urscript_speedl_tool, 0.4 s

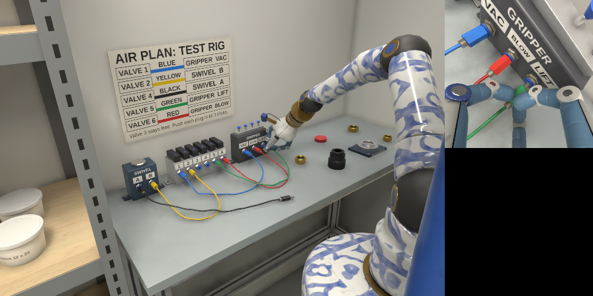R 145 486 1059, -47 78 40, 57 -7 82, 5, tips 0 -15 132, 2 1 124, -12 8 132. Base. Camera 532, -2 41 91, 100 5 0

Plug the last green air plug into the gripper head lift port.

speedl(in_tool([0.012, 0.004, 0.003, -0.14, 0.28, 0.02]), a=5)
rq_move(255)
set_thumb([0.000, 0.003, 0.001])
set_index([0.025, 0.015, 0.034])
set_middle([-0.001, -0.008, -0.002])
set_base([0.000, 0.000, 0.000])
